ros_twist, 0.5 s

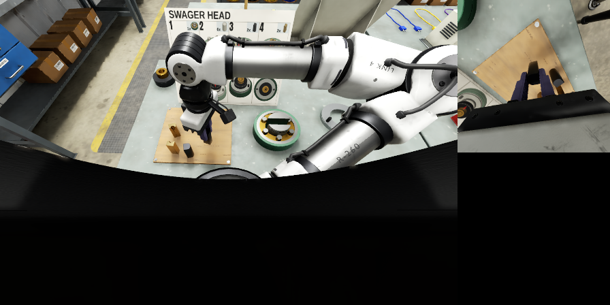R 499 69 94, 0 0 -100, -93 37 0, 22. Base. Head 0 63. Camera 233 0 483, 45 0 -89, 0 -100 0

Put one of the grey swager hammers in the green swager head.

twist: {linear: {x: 0.015, y: -0.045, z: 0.015}, angular: {x: 0.00, y: 0.00, z: 0.38}}
gripper: {position: 0.015}
cmd_vel: {linear: {x: 0.000, y: 0.000}, angular: {z: 0.000}}
head: {pan: 0.00, tilt: 0.00}
